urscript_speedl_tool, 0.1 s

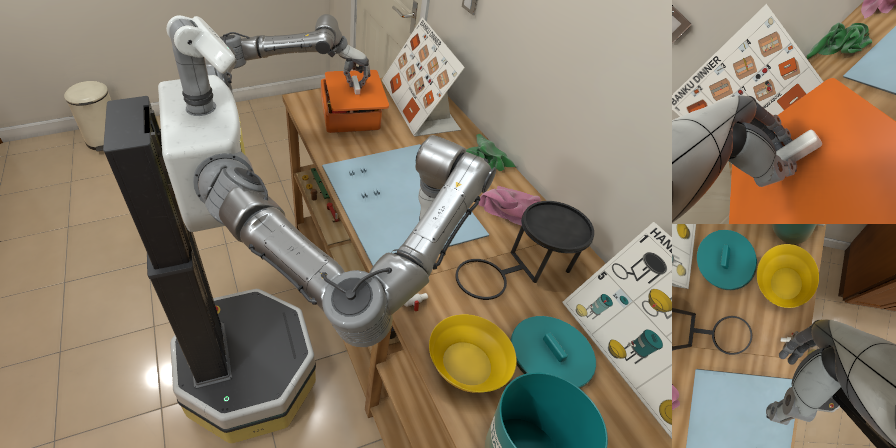R 245 785 789, 17 68 72, -5 73 -68, 68, tips 12 8 134, 26 93 136, 7 93 135, -11 43 71. L 80 919 1615, 0 100 0, -99 0 -12, 15, tips 16 -33 134, 26 -64 135, 7 -64 135, -12 -47 60. Base. Camera 1919, 0 72 69, 100 0 0

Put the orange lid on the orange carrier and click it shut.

speedl(in_tool([0.000, 0.000, 0.000, 0.00, 0.00, 0.00]), a=5) # right
rq_move(88) # right
set_thumb([0.000, 0.000, 0.000]) # right
set_index([0.000, 0.000, 0.000]) # right
set_middle([0.000, 0.000, 0.000]) # right
set_ring([0.000, 0.000, 0.000]) # right
speedl(in_tool([-0.085, 0.030, 0.000, 0.00, 0.02, 0.06]), a=5) # left
rq_move(255) # left
set_thumb([0.000, 0.000, 0.000]) # left
set_index([0.000, 0.000, 0.000]) # left
set_middle([0.000, 0.000, 0.000]) # left
set_ring([0.000, 0.000, 0.000]) # left
set_base([0.000, 0.000, 0.00])
